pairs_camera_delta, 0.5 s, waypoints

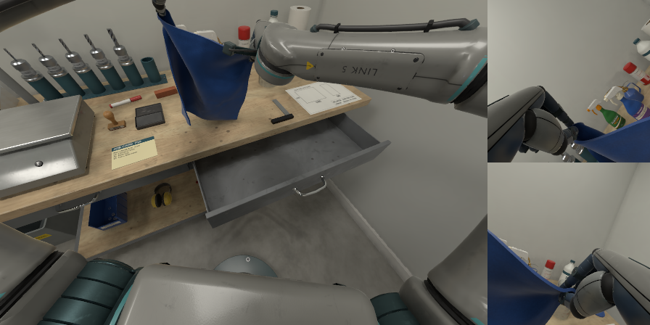R 24 -303 463, -23 -7 97, 19 -98 -2, 0, tips 16 42 123, 22 53 121, 3 51 124, -12 48 120, -28 50 106. L -183 -338 361, -31 5 95, 6 100 -3, 0, tips 17 -47 121, 16 -61 122, 7 -33 71, -8 -29 64, -17 -31 56. Camera 609, 0 -59 -81

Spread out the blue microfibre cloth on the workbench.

R: position x=+24 y=-57 z=-43 rotation rx=+2.2 ry=+7.0 rz=-17.2 thumb thumb_x=+6 thumb_y=+38 thumb_z=-24 index index_x=-3 index_y=-19 index_z=-9 middle middle_x=+2 middle_y=-14 middle_z=-7 ring ring_x=+0 ring_y=+0 ring_z=+0 little little_x=+0 little_y=+0 little_z=+0 | L: position x=+6 y=+46 z=-10 rotation rx=+9.2 ry=+3.7 rz=-10.0 thumb thumb_x=+4 thumb_y=-33 thumb_z=-21 index index_x=+7 index_y=+33 index_z=-15 middle middle_x=+0 middle_y=+1 middle_z=-1 ring ring_x=-1 ring_y=-1 ring_z=-1 little little_x=+1 little_y=+0 little_z=+1
